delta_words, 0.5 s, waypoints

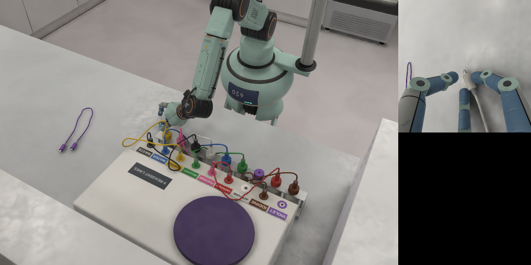R -129 1006 1101, -53 68 51, 49 74 -47, 23, tips 0 -20 147, 17 10 146, -17 10 146. Base. Camera 1027, 1 70 71, 100 -1 0

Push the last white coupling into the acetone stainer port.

R down 3 tipaway 0 close 5t500500500i495498501m505497500
